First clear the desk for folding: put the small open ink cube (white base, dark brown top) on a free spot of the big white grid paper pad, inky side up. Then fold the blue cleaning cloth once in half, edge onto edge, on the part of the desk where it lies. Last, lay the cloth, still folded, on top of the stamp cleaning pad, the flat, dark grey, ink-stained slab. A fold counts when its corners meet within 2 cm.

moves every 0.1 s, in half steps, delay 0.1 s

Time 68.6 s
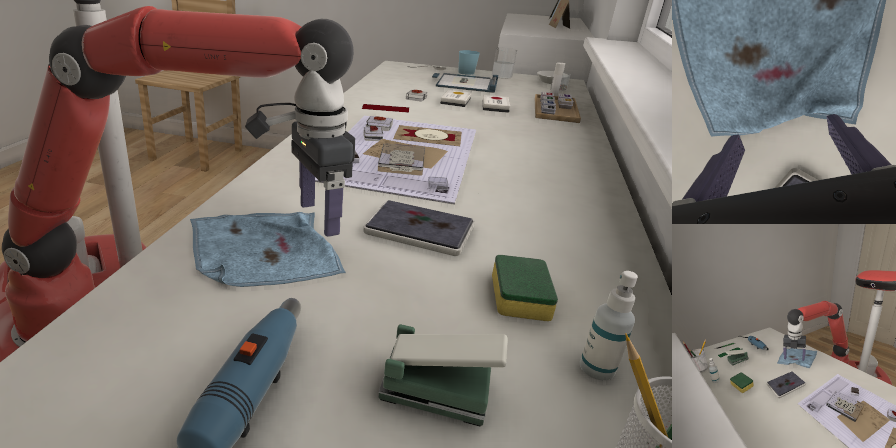C528 R497589422500600500460500592085e412541444

R498510501500502500500
R495522503500504500500
R495526503500504500500
R498526501500504500500
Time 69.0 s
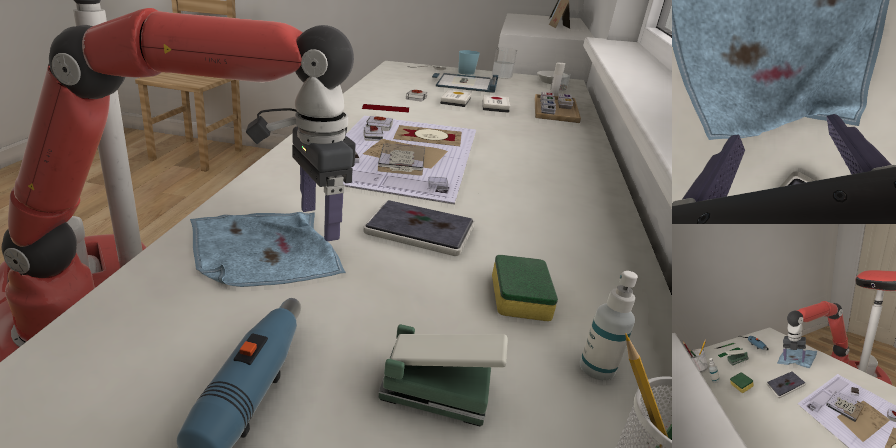C528 R497592422500600500462500592085e412540444

R498526500
R498524500
R496512501
R498502501
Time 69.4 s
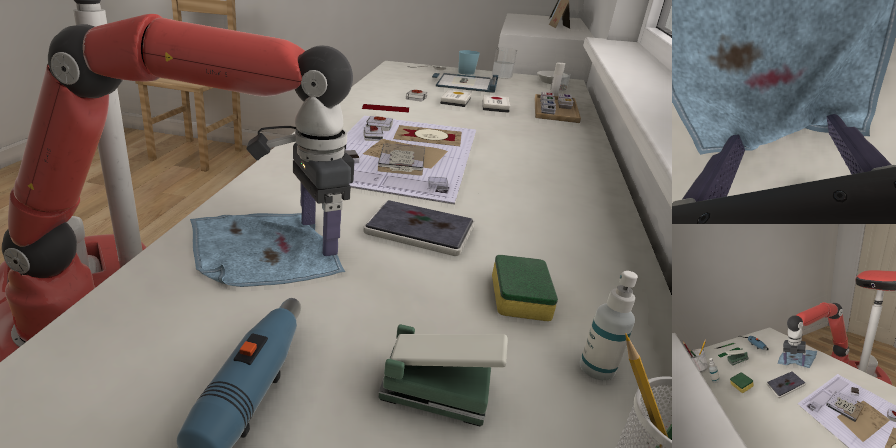C528 R497597422500600500463500593085e412540444

hold
hold
R498502501500500500521
hold
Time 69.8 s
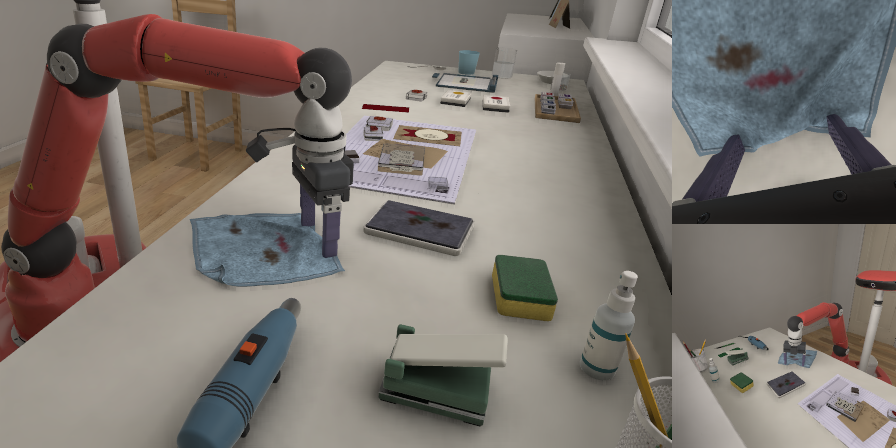C528 R496597422500600500463500593085e412540444

hold
hold
R500502500
R505502503500502500500
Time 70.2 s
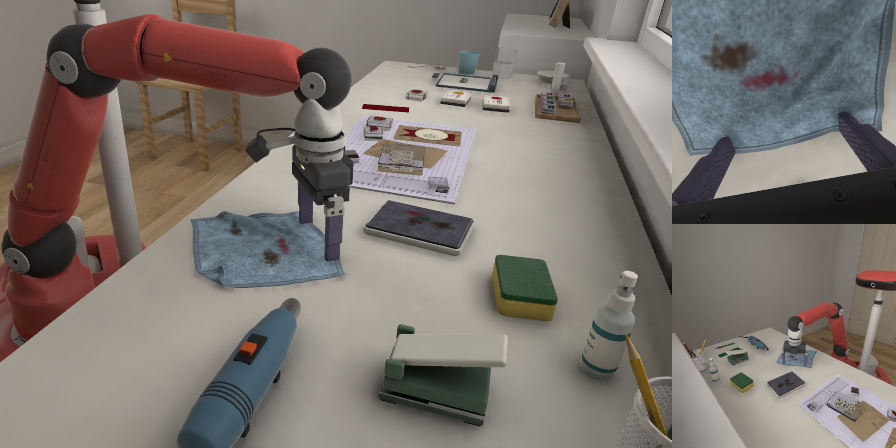C528 R496597422500600500463500593105e412540444

R509502504500504500500
R513502507500504500500
R515502508500504500500
R515502508500504500500
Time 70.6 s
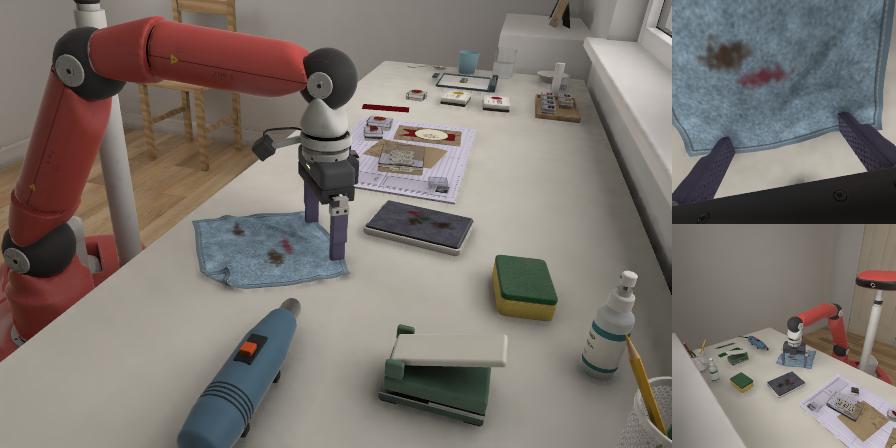C528 R499597423500600500466500594105e414541444

R513502507500504500500
hold
hold
hold
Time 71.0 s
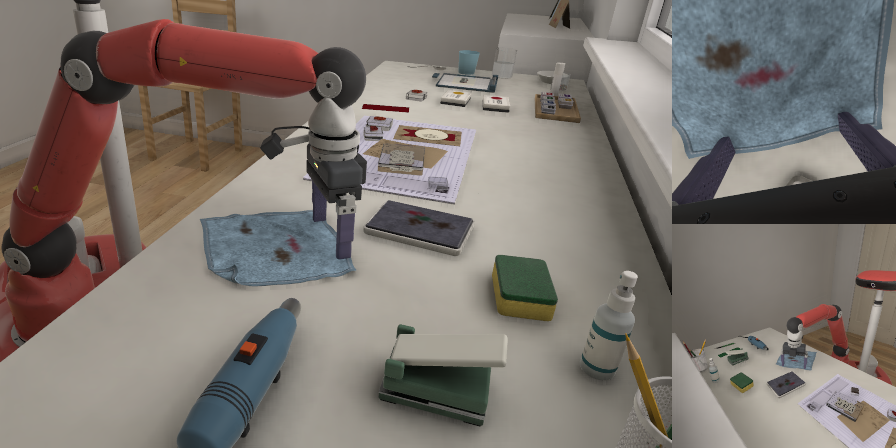C528 R501597424500600500468500595105e416542444

R500480502
R496458499500502500500
R484446490500512500500
R467450477500524500500
R446468462500538500500
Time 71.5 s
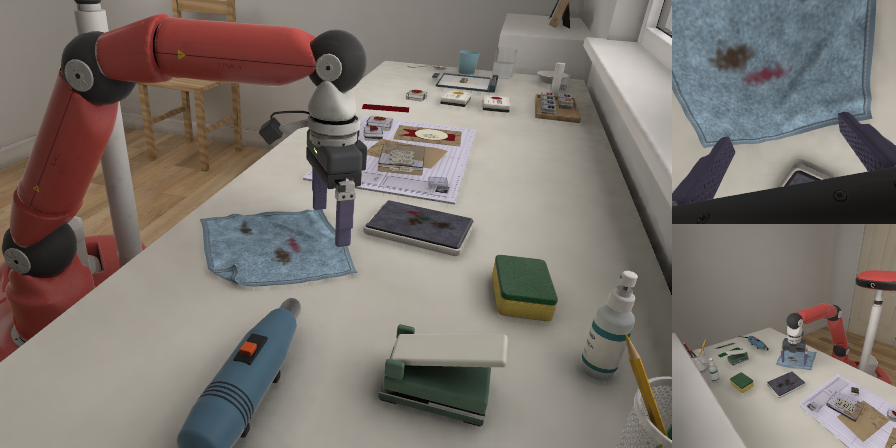C528 R500591423500600500471500596106e416542444

R430488450500550500500
R423500444500556500500
R423502444500558500500
R423502444500558500500
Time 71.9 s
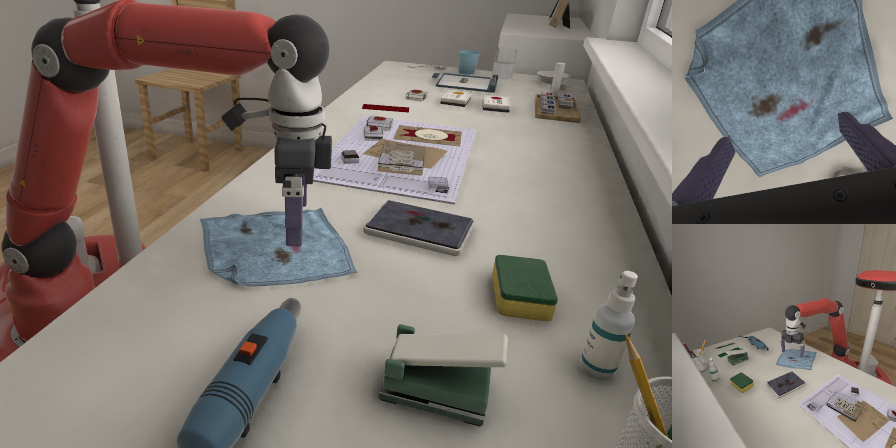C528 R487587413500600500505500600106e406538444

R425502446500556500500
R432502450500550500500
R444500459500542500500
R467500477500524500500
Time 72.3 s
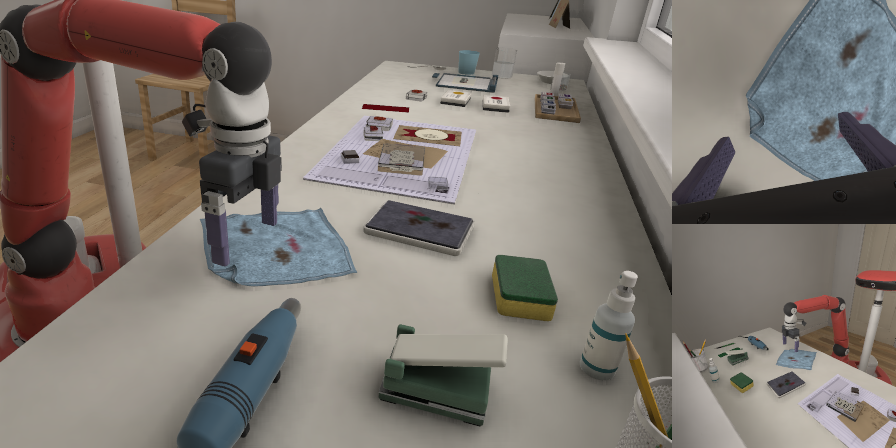C528 R472588401500600501544499590106e396534444

hold
hold
hold
hold
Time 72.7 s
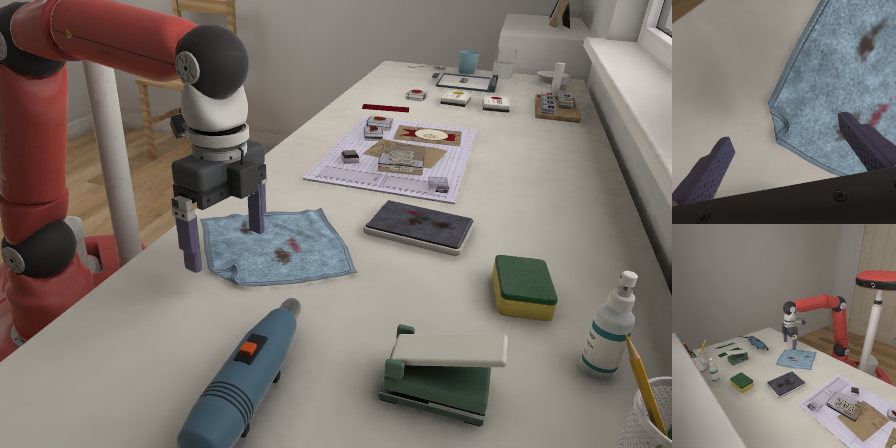C528 R468588398500600501554499584106e394534444

R499510498498500500460
R497522495498500500460
R497528495500498500460
R497528495500498500460
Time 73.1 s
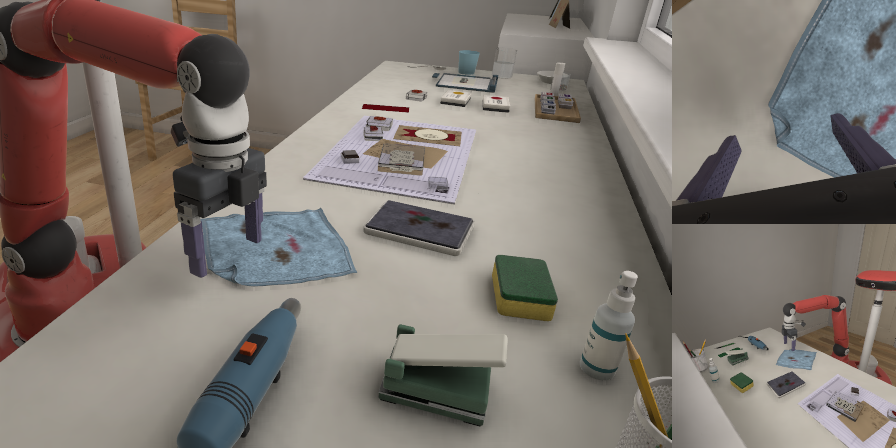C528 R468591397500600500554500584085e394534444

R494524492500498500460
R489518487500498500471
R487506484
R486496482
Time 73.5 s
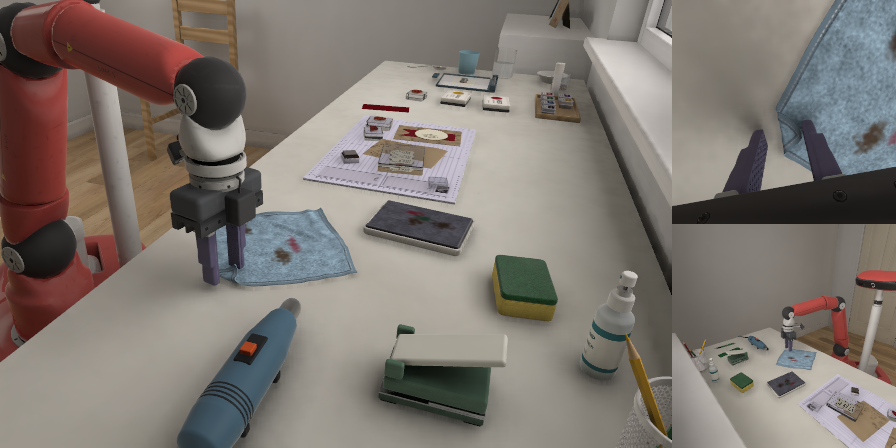C528 R467596395500600500552500585036e394534444

R486490482
R487490484
R490496491
R495506497
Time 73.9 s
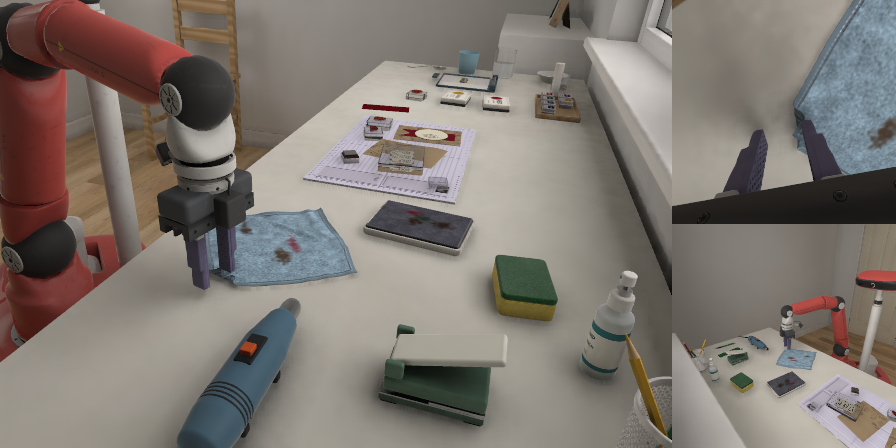C528 R465595392500600500552500585036e394534443

R498512500
R500514502
R499508504
hold
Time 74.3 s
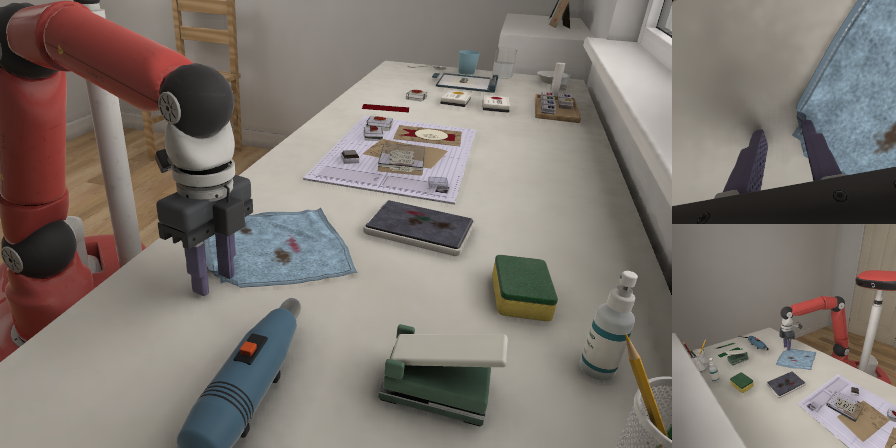C528 R464597391500600500552500585036e394534443

hold
R500490502
R498478501
R498470501
R498468501
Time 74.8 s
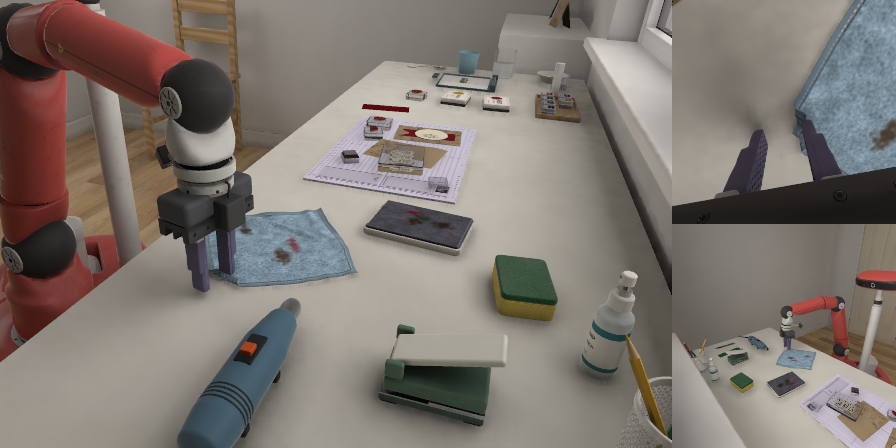C528 R465595392500600500552500585036e394534443

R498480500
R498492500
hold
hold
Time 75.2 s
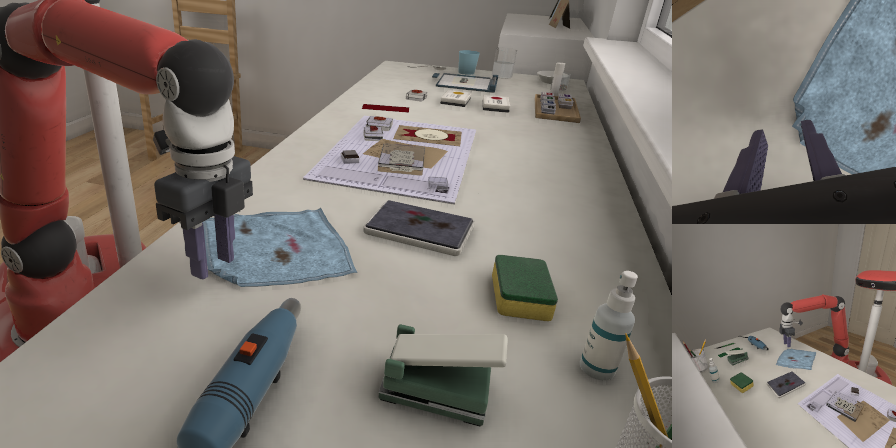C528 R465591392500600500552500585036e394534443

R504502509500500500478
R510506517
R512508519
R512510519
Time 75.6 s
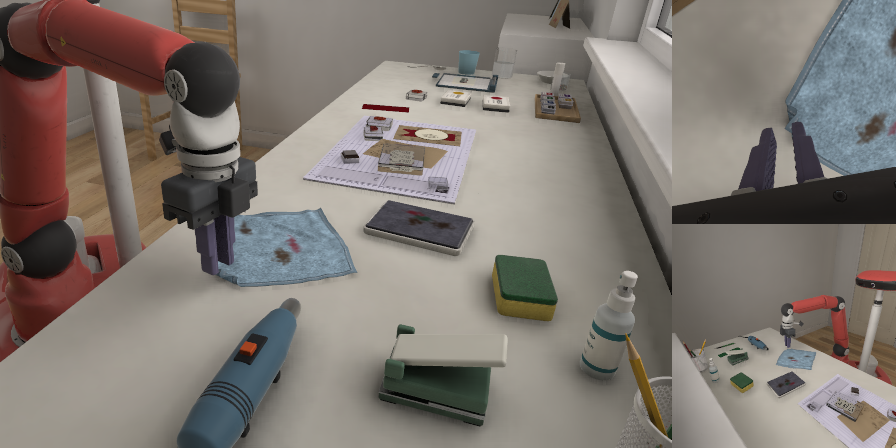C528 R466592394500600500552500585014e394534443

R511512515
R507516512
R502520507
R499518504
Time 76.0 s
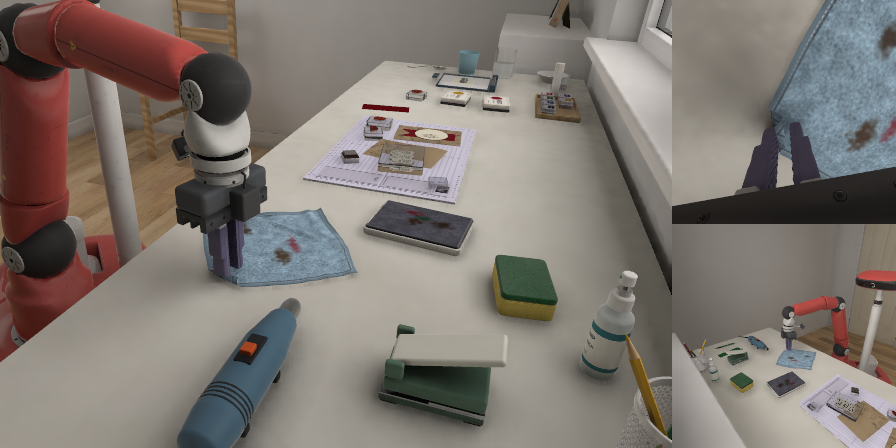C528 R468596397500600500552500585014e395534444

R498510500
hold
hold
R493504494500500500527
R489504487
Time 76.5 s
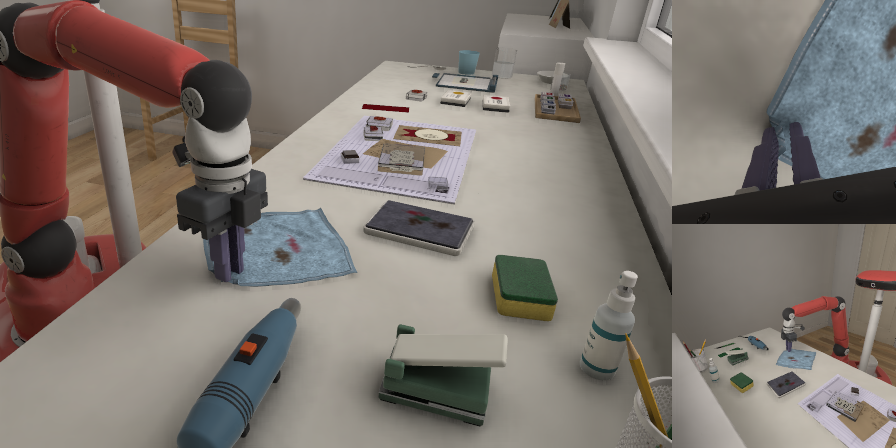C528 R468597397500600500552500585014e395534444

R487504484
R488504489
hold
R495504497
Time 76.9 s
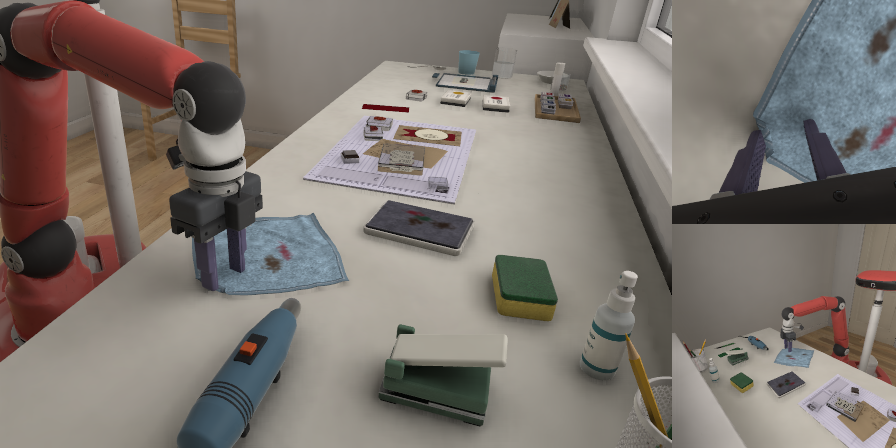C528 R467597394500600500552500585040e394534443

hold
hold
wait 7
R498504500498500501500
R498504500497500503500
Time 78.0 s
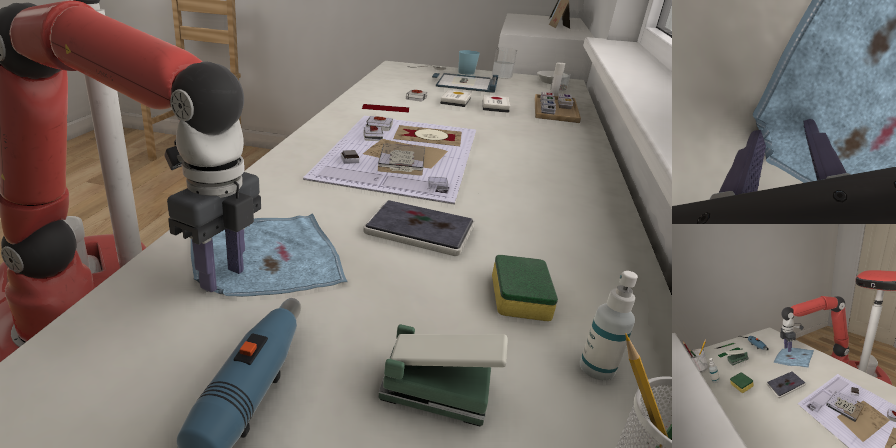C528 R467597394500600499552500585040e394534443

R498502501497500503500
hold
hold
R493502494500500500526
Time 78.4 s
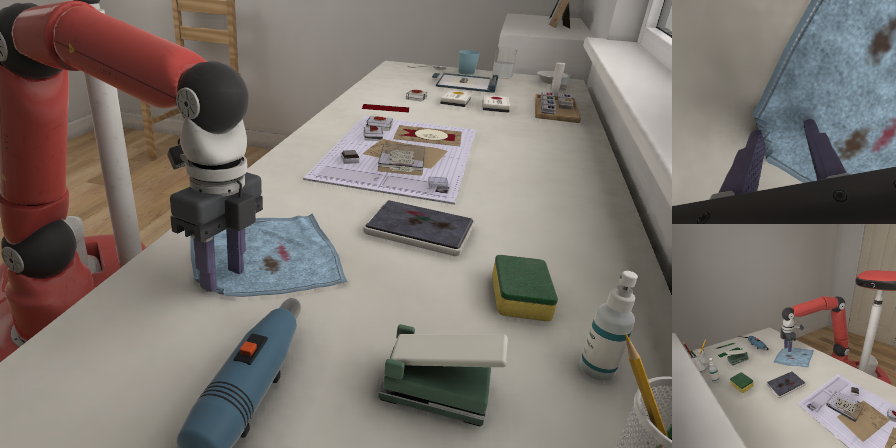C528 R467597394498600497552503585041e394534443

R488502489
R487504486
R490504489502500499500
R493504494
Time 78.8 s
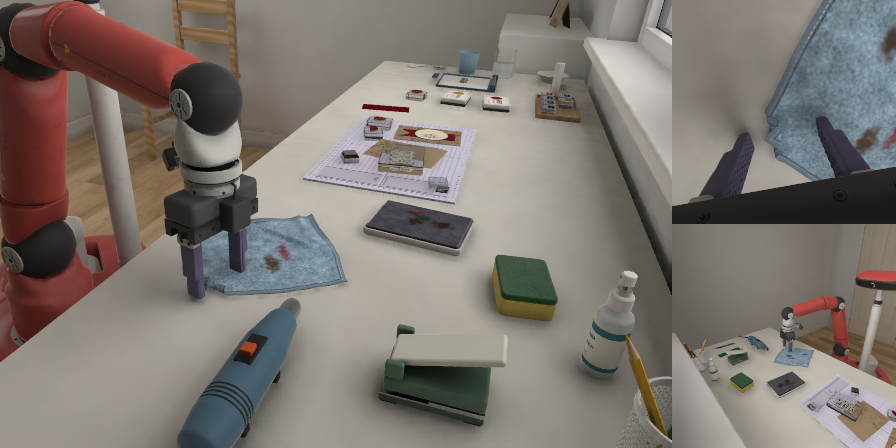C528 R465597392499600497552503585067e394534443

hold
hold
R496482499500500500500
R496466499502500499500
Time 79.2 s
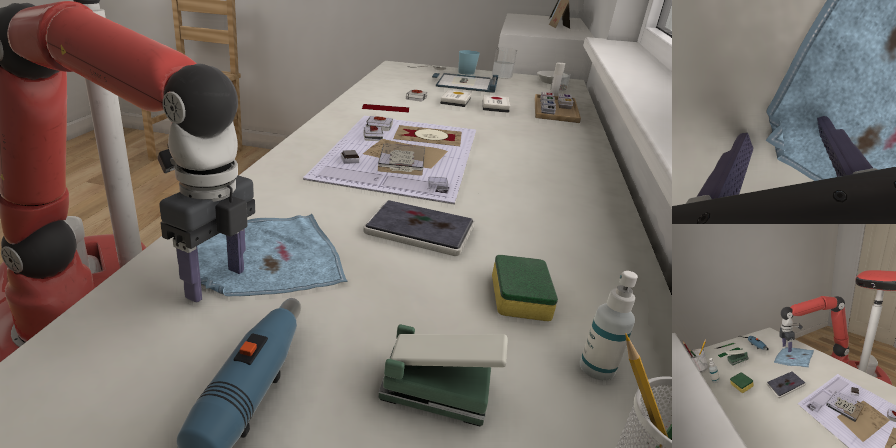C528 R465597391500600499552501585067e394534443

R496472501
hold
hold
R500498500
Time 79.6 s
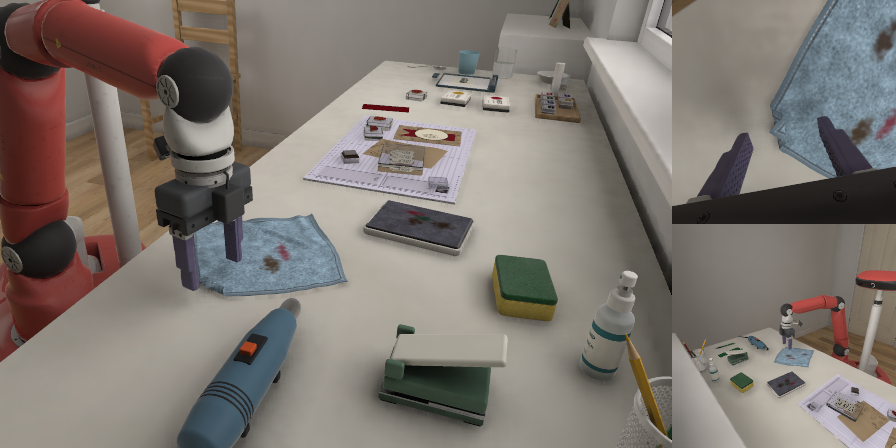C528 R465593391500600500552500585067e394534443

hold
R499498504500500500517
R508498518
R520500534
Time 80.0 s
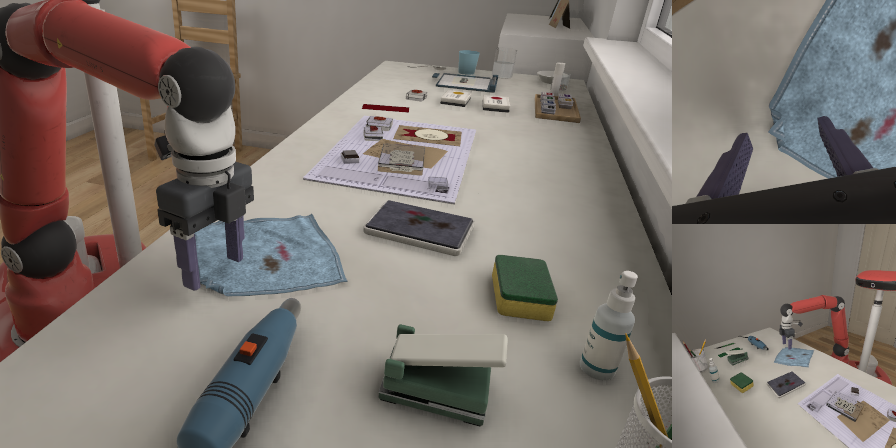C528 R465593392500600500552500585075e394534443

R524506537
R519514532
R510522519
R502524507
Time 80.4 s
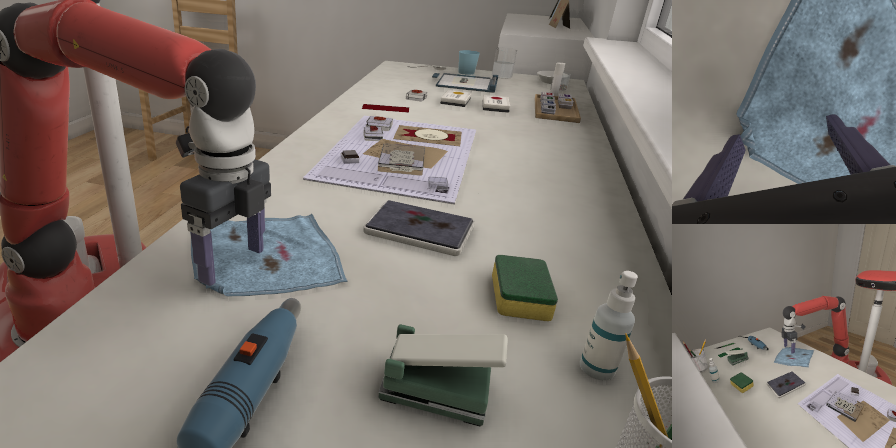C528 R470595399500600500552500585084e395534444

R498514500
hold
R498506501
hold
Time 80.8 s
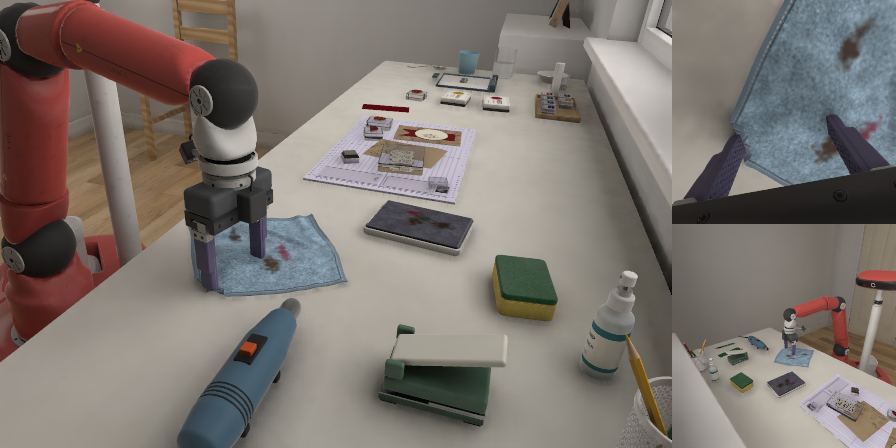C528 R470597399500600499552500585083e395534444

R496506499502500500523
R493506494
R488504489
R489504487
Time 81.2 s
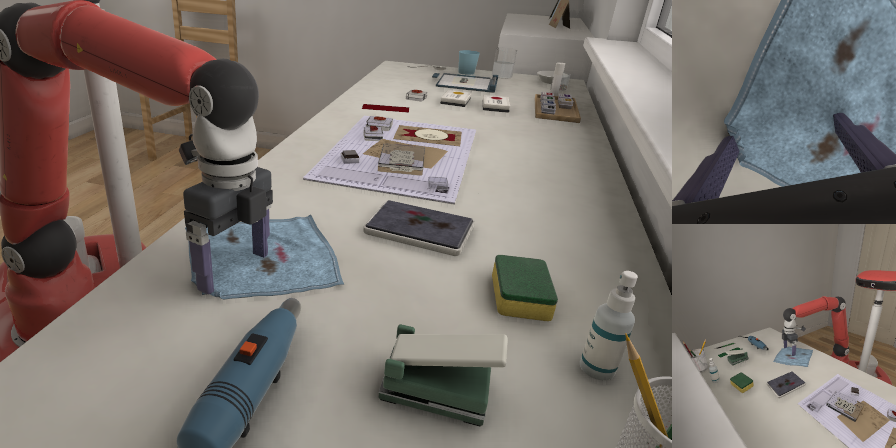C528 R469597398500600499552501585104e395534444

R492504492
R495504497
hold
hold
R496504499
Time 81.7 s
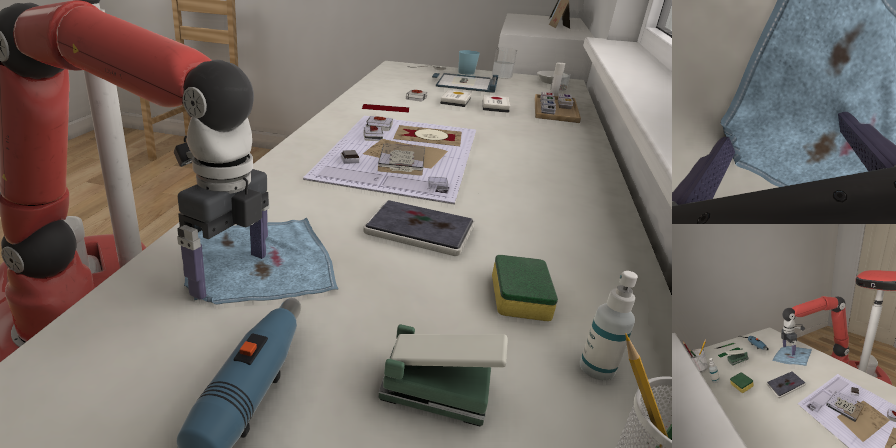C528 R468597397500600499552501585106e395534444

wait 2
R480480474
R466460454
R472464464
R488484489
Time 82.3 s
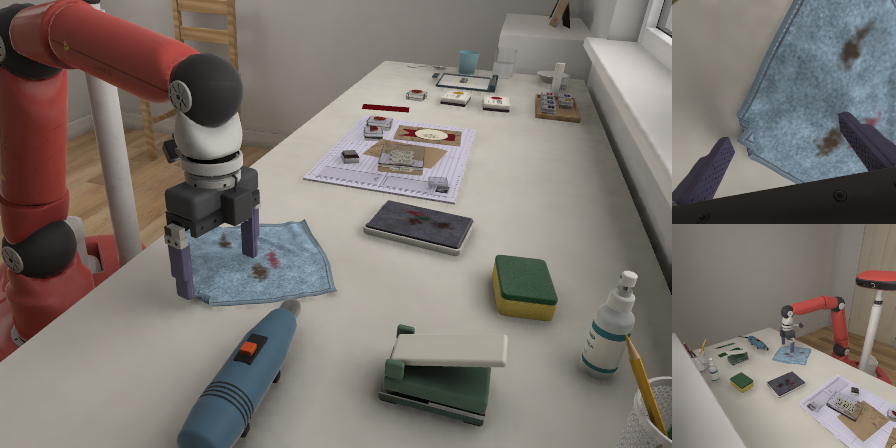C528 R465593392500600500552500585106e394534443

hold
hold
R492500492500510500460
R486500482500518500460
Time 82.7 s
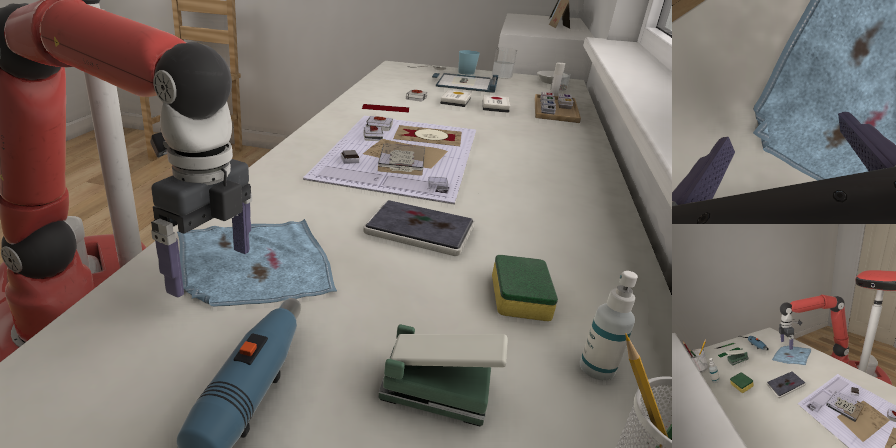C528 R464592390500600500553500585106e394534442

R486502482500514498460
R491504487500506498460
R493502494500502500460
R497502497498500500461
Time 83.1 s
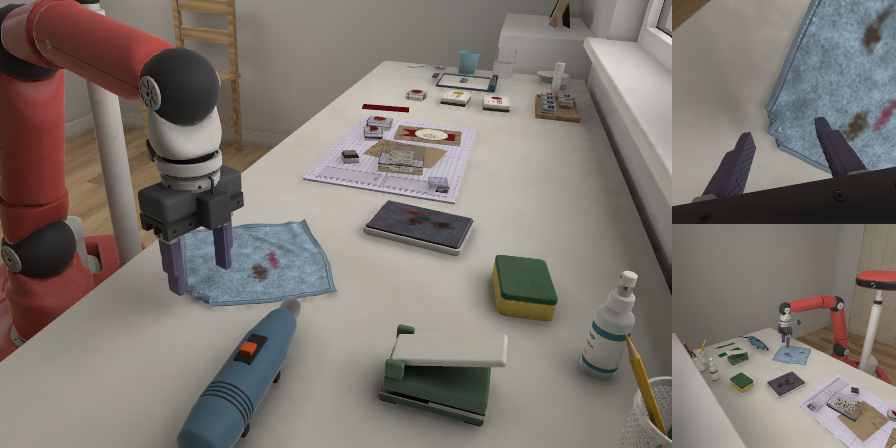C528 R462593387500600501560499580054e393534441

R498510500
R498518501500500500500
R498522501
R498520501
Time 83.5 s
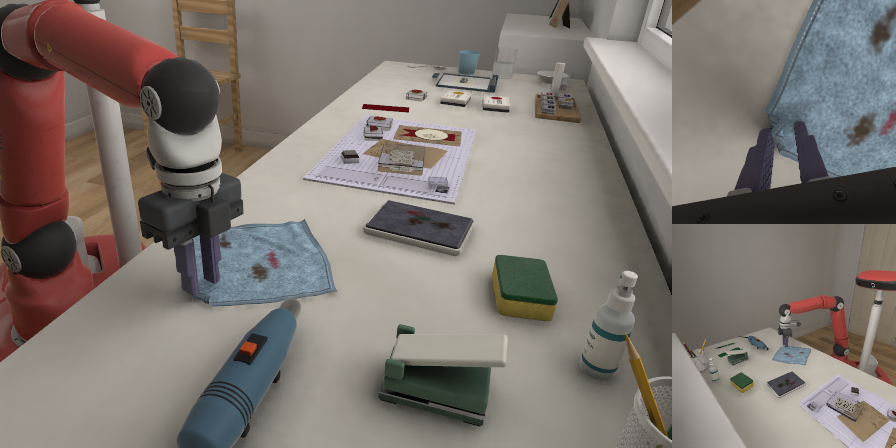C528 R462595387500600500560500580022e393534441

R498512500
hold
hold
R498504501500500502500
R498504501498500501500
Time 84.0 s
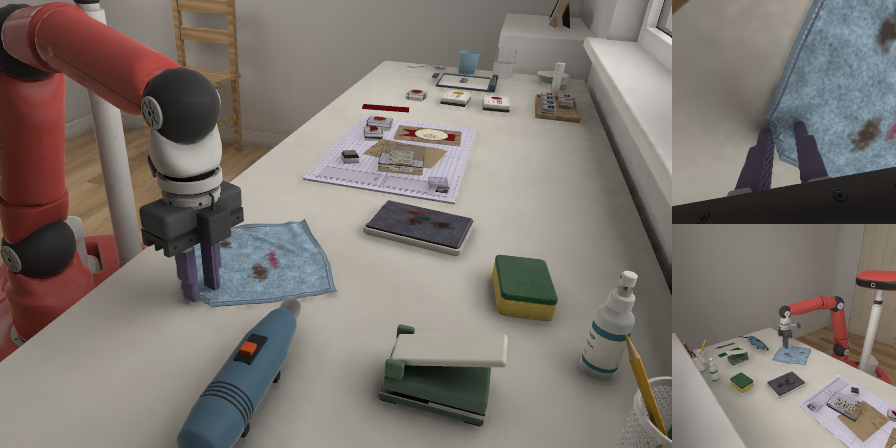C528 R462597387500600500560500580022e394534441

hold
hold
hold
R493502494502500500525
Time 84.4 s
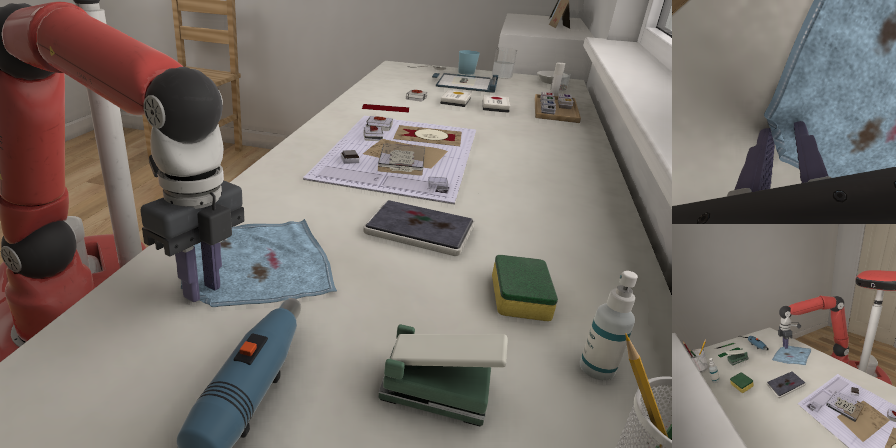C528 R462597387500600499560501580022e393534442

R488502489
R487504486502500499500
R490504491
hold
